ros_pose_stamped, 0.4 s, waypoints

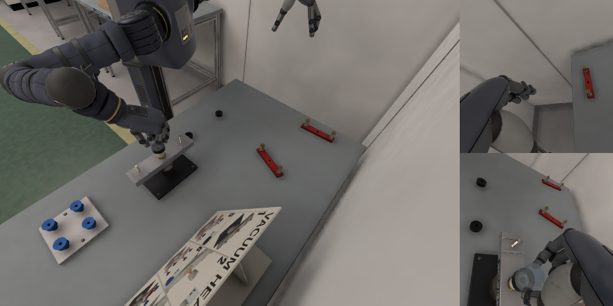R 219 -507 159, 0 0 -100, 83 55 0, 19, tips 15 22 124, 15 67 125, 7 45 63, -10 42 56, -22 41 51. L 523 -84 313, 0 0 -100, -100 0 0, 96, tips 15 12 123, 21 -106 124, 4 -106 125, -13 -107 122, -28 -104 102. Base. Camera 487 -830 587, -12 61 -78, 97 23 3
right_pose: {position: {x: 0.2193, y: -0.5069, z: 0.1587}, orientation: {x: -0.474, y: -0.881, z: -0.001, w: 0.001}}
right_gripper: {position: 0.0189}
right_thumb: {thumb_x: 0.0146, thumb_y: 0.0222, thumb_z: 0.1241}
right_index: {index_x: 0.0147, index_y: 0.0671, index_z: 0.1254}
right_middle: {middle_x: 0.0066, middle_y: 0.0451, middle_z: 0.0629}
right_ring: {ring_x: -0.0103, ring_y: 0.0420, ring_z: 0.0563}
right_little: {little_x: -0.0219, little_y: 0.0414, little_z: 0.0512}
left_pose: {position: {x: 0.5231, y: -0.0839, z: 0.3130}, orientation: {x: 0.707, y: -0.707, z: 0.000, w: 0.000}}
left_gripper: {position: 0.0960}
left_thumb: {thumb_x: 0.0151, thumb_y: 0.0120, thumb_z: 0.1231}
left_index: {index_x: 0.0211, index_y: -0.1057, index_z: 0.1242}
left_middle: {middle_x: 0.0040, middle_y: -0.1062, middle_z: 0.1253}
left_ring: {ring_x: -0.0126, ring_y: -0.1069, ring_z: 0.1215}
left_little: {little_x: -0.0281, little_y: -0.1044, little_z: 0.1022}
base: {forward: 0.0000, left: 0.0000, turn_left: 0.000}

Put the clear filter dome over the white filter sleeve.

right_pose: {position: {x: 0.2200, y: -0.5062, z: 0.1532}, orientation: {x: -0.474, y: -0.881, z: -0.001, w: 0.001}}
right_gripper: {position: 0.0037}
right_thumb: {thumb_x: 0.0156, thumb_y: 0.0341, thumb_z: 0.1218}
right_index: {index_x: 0.0164, index_y: 0.0554, index_z: 0.1224}
right_middle: {middle_x: 0.0066, middle_y: 0.0451, middle_z: 0.0628}
right_ring: {ring_x: -0.0105, ring_y: 0.0422, ring_z: 0.0562}
right_little: {little_x: -0.0215, little_y: 0.0414, little_z: 0.0511}
left_pose: {position: {x: 0.5231, y: -0.0837, z: 0.3130}, orientation: {x: 0.707, y: -0.707, z: 0.000, w: 0.000}}
